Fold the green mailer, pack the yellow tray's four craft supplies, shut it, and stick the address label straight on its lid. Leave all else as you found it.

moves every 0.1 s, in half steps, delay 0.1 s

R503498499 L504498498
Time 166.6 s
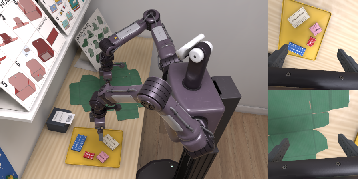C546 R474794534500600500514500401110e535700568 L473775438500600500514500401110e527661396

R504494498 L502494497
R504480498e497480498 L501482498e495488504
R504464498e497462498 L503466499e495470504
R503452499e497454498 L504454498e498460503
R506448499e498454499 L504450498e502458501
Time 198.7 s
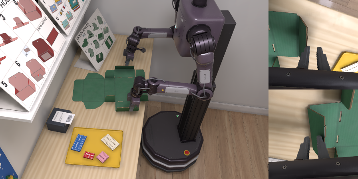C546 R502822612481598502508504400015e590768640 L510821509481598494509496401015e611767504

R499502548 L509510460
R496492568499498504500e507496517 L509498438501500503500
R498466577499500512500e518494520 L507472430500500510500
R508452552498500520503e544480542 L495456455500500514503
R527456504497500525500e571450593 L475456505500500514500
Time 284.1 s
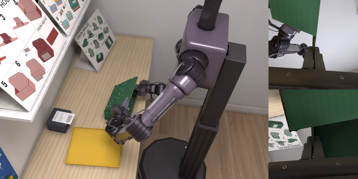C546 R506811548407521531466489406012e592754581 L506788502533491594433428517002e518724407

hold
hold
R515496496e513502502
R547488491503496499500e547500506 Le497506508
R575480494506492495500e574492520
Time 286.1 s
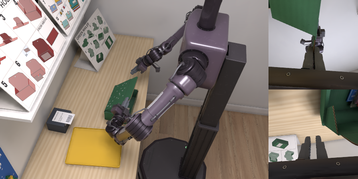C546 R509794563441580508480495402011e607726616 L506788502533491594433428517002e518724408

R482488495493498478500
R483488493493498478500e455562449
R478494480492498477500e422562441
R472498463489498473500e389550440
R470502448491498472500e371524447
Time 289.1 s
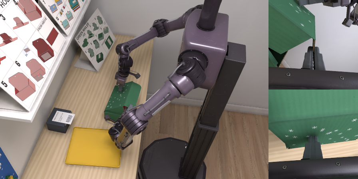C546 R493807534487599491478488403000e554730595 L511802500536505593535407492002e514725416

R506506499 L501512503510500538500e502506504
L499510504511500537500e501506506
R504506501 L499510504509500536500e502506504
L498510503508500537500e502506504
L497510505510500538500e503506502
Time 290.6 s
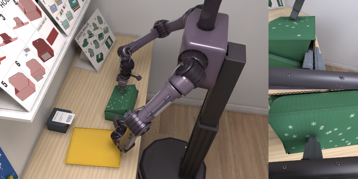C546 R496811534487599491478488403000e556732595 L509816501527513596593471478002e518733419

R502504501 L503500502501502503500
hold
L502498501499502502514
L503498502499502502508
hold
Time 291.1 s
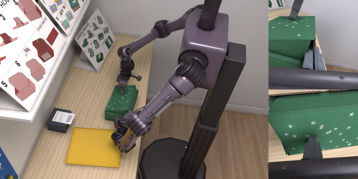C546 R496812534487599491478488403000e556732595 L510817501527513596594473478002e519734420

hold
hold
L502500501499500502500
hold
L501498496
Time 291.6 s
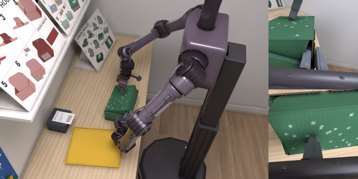C546 R496812534487599491478488403000e556732595 L510817501527513596594473478009e519733420

L499496487
L495492472
L491488457499500497500
R506510499 L487478442
R508520498 L487466435499500497504
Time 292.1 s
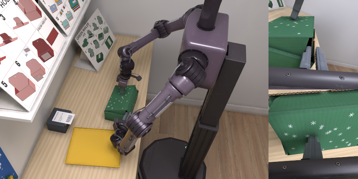C546 R496812534487599491478488403000e556732595 L508815494527513595593472478010e519730414

R511528498 L484442450499496497500
R507526500 L480418476501492496500e483426444
R506522499 L472424495504484491500e501446450
R503518499 L462452503505474486505
R503514499 L453476501504468483500
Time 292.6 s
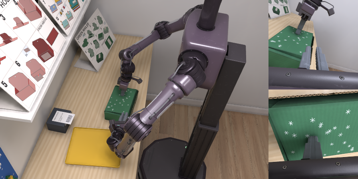C546 R497817533487599491478488403000e557733594 L502800485520511597593468484014e517717403

R503510499 L448484501504466483500
L448486501504466483500
L447486502504468483504
R502482501 L448488501504466483500
R503450502499500502500 L451488500504466483500
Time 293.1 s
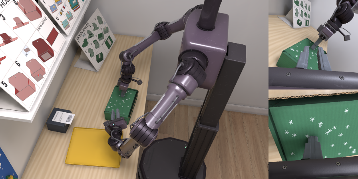C546 R497819533487599491478488403000e557734594 L488795485491507599588453511019e523719398

R507424505500500507500 L452490499504466483500
R515416506499500512500 L452488499504466483504
R519414508500500514500e511476537 L452488499504466483500
R520414509500498517500e508470537 L453490497504468483500
R519414508500498517500e499454540 L453492497504468483500
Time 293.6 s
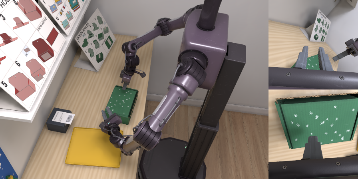C546 R500798534478597491480486403000e560728603 L472792485459507591570438536023e526719395

R520414506499500516500e489434544 L450490495504466483504
R517436504499500512500e487444532 L451490493503466482500
R510472502 L454490492503466482500
L454488492503466485500
L454490492504468483504
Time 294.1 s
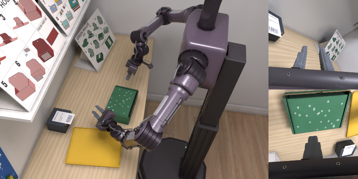C546 R504783536468594490482484403000e559718609 L458789483434513574544427552027e527719395

L454490492504468483500
L454490492504466483500
L456492494504466483500
L456492494504468483500e484500513
L470492494501476488500
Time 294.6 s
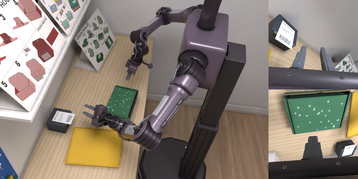C546 R504783536468594490482484403000e559718609 L445788480417522551514420558031e525719396

L490496498499488494505
hold
hold
hold
L502498501500502500497
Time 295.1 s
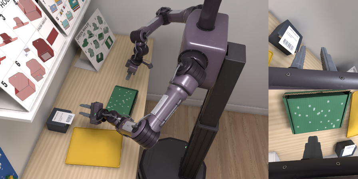C546 R504783536468594490482484403000e559718609 L442787480414525544506419559036e524719397

hold
hold
L503498499500500500507
R503504502 L503504499
R503518502e500516500 L503516502e499522504
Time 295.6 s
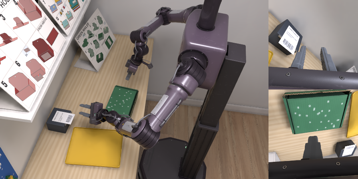C546 R504783536468594490482484403000e559718609 L442787480414526545506419558033e524719397

R502534501e498534499 L503532502e499538504
R502546501e500544500 L502546501e498548506
R502548501e503544499 L500548500e497548508
R503544499e500542500 L503544499e498546506
R503538499e498540499 L504538501e498542503
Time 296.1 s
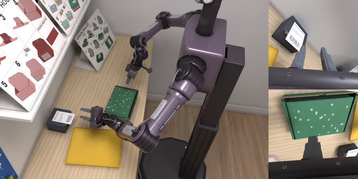C546 R504794536468594490482484403000e559729609 L441798480414526545506419558033e524731398

R503532499e497538501 L504532501e497538501
R504520501e496532499 L502518501e497530498
hold
hold
L503498499
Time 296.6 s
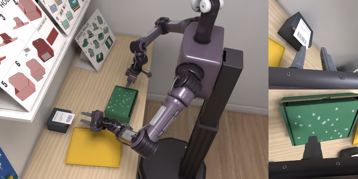C546 R504800536468594490482484403000e559735609 L442804480414525545506419558033e524736397

hold
R502500501
L501506503506500499503
L493516507519500496500
L486524510528502495500
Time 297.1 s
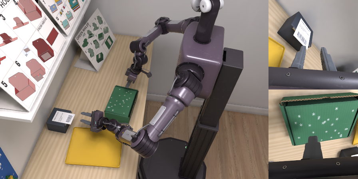C546 R504800536468594490482484403000e559735609 L441805480415525546506417555033e524738398

L484526509531502494495
L486526510532502493494
L486526510532502493500
L484524509531502494500
L484524509531502494500
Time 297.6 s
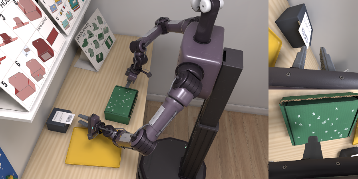C546 R504800536468594490482484403000e559735609 L437812482417516553502405531030e524745405

L482526509530502492500
L472524509530502492500
L463520511525502495500
L455512512514500497503
L462504510
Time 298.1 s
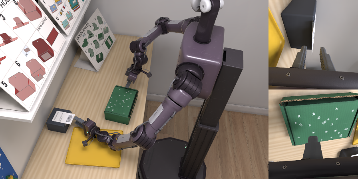C546 R504800536468594490482484403000e559735609 L428820485419505558496400502030e525758423

L481498504501500498500
L497498501500500500496
hold
L503496499500500500468
L503496499
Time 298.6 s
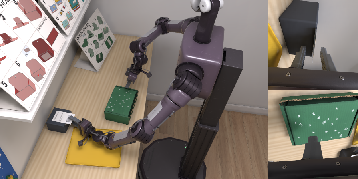C546 R504800536468594490482484403000e559735609 L424820486419504558495400501026e524758425

hold
hold
hold
hold
L510484500498500489500e484468457
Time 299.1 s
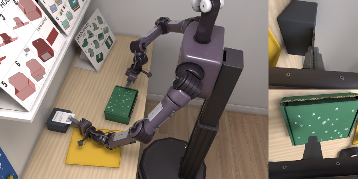C546 R504800536468594490482484403000e559735609 L424819486419504558496400501000e524758425

L522466496495500479500e477438414
L551448494495500479500e490428398
L569432492497500486500e506430404
L585438508498502492500
L593458528
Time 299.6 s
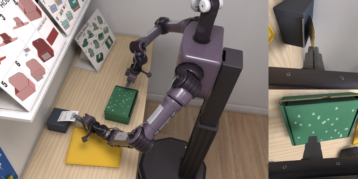C546 R504800536468594490482484403000e559735609 L435807485420517557482402503000e523741401

L597480546
L595494556
L596500562501502503500
L598500563e508532523
L596500562501502503500
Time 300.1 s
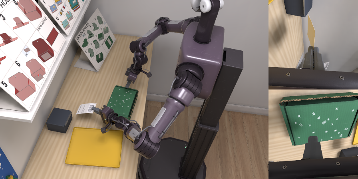C546 R504800536468594490482484403000e559735609 L458804496420518558481402504000e527744400

L593500562501502503500
L594502561501502503500
L593502559
L594502561501502503500
L598500563e527548553
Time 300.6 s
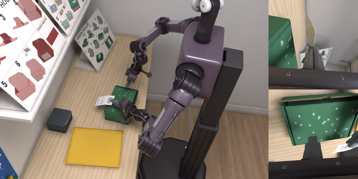C546 R504800536468594490482484403000e559735609 L484804513421516559483402504000e532755409

L599498561503500502500e531546558
L594498561502502504500e551548553
L566498541e550534530
L529498515500500500500
hold
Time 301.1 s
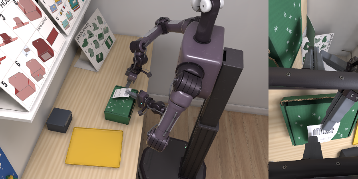C546 R504800536468594490482484403000e559735609 L508804529422514560485401504000e544767421

hold
hold
L501500498
L502500497
hold
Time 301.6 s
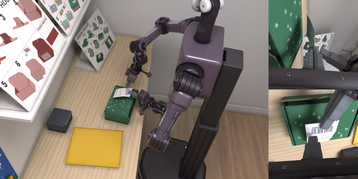C546 R504800536468594490482484403000e559735609 L508804529421514560485401504000e544768421

L501500498
hold
hold
L488510499499500494500
L477522498498500489500
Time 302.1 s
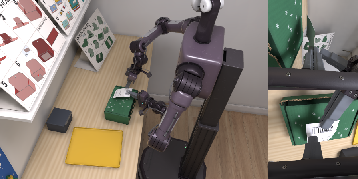C546 R504800536468594490482484403000e559735609 L507805529422515560484401504000e544767421

L484528499498500489500
L497528501497500491500
L507528500497502493500
L511530498499502494500
L512530496499500497500
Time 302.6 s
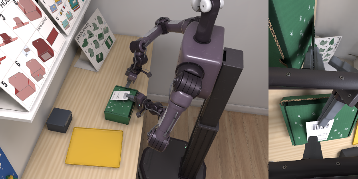C546 R504800536468594490482484403000e559735609 L505813529424523560476403506000e543767421

L509526497
L507514497
hold
L503500499
hold
R497502498
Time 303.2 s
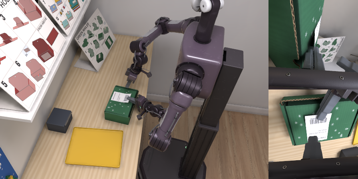C546 R504800536468594490482484403000e559735609 L506817528424523560475403506000e545768422

R471514492502500501500
R443526484504502501500
R430530481504502501500
R432532482503502502500
R448544488
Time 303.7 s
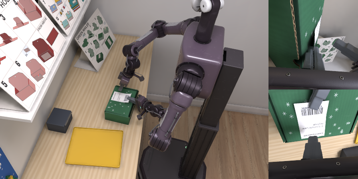C546 R489807532467594493481486403000e551738601 L506817528424523560475403506000e545768422

R466554493502500501500
R485548497e493508485
R497534498
R501522498
R503514499
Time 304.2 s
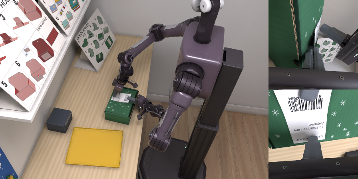C546 R484818531467594494481487403000e550740598 L506817528424523560475403506000e545768422

hold
R503508499 L501500498500500500514
L502500501500500500509
hold
hold
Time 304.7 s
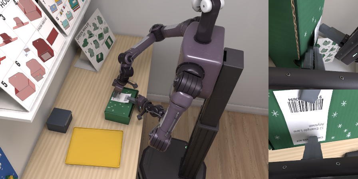C546 R484818531467594494481487403000e550741597 L506816528423522560476403505013e545768422

L507506500
L518500498
R503504499 L531490494
R503488499 L545480488e510498490
R508474498 L552472478500500500511e510496482
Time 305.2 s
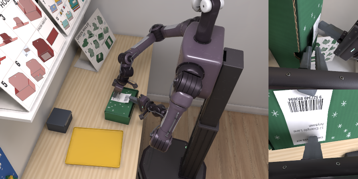C546 R484818531467594494481487403000e550741598 L512815527424523560475403506008e547768421

R538476490 L540468445e505482455
R567492484 L524466412500500500521e505464423
R551512487 L517466398e515450408
R518524495 L513468397502500501532e521444410
R500522500 L511468400e512438420
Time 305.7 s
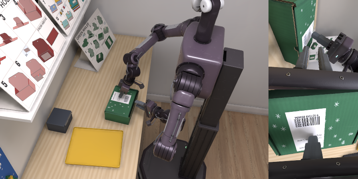C546 R494817529467594494481487403000e553742600 L519807508424524560475403507028e549761406

R500514500 L513468404502500501515
R502506501 L514470403e512428430
R503502502 L515472408e513428439
R502486501 L510482444
R508472498 L503492482
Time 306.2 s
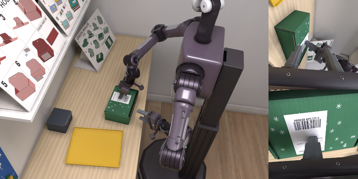C546 R493819529467594494481487403000e553742600 L522799482424524560475403506050e552742386

R537476492 L500498500
R565492487
R551512489
R519524496
R502524501
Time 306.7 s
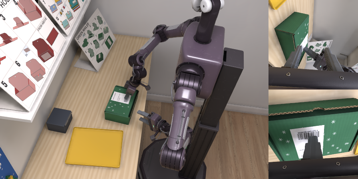C546 R503817527467594494481487403000e556744601 L522799481424523560475403506050e552740384

R499516502
hold
R503502502
R501488503e493492500
R500470507500500500523e491486503
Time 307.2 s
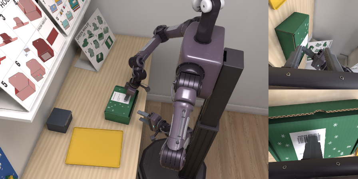C546 R503819527467594494481487403000e556744601 L522799481424523560475403506050e552740385

R496452524
R494444547497500501540
R492442558497500501540
R493444559497500501540
R493444559497498501540
